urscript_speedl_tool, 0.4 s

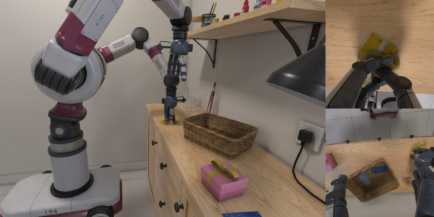R 69 80 798, 0 100 0, -22 0 98, 126, tips 0 -75 145, 23 74 147, 0 74 147, -23 74 147. L 54 367 1031, 0 100 0, 22 0 -98, 0, tips 0 -7 140, 23 15 139, 0 -19 152, -23 14 139. Camera 391, 1 28 96, 100 -3 0

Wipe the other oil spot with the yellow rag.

speedl(in_tool([0.000, 0.000, 0.000, 0.00, 0.00, 0.00]), a=5) # right
rq_move(0) # right
set_thumb([0.000, 0.000, 0.000]) # right
set_index([0.000, 0.000, 0.000]) # right
set_middle([0.000, 0.000, 0.000]) # right
set_ring([0.000, 0.000, 0.000]) # right
speedl(in_tool([0.000, 0.068, 0.000, 0.00, 0.00, 0.00]), a=5) # left
rq_move(255) # left
set_thumb([0.000, 0.000, 0.000]) # left
set_index([0.000, 0.000, 0.000]) # left
set_middle([0.000, 0.000, 0.000]) # left
set_ring([0.000, 0.000, 0.000]) # left
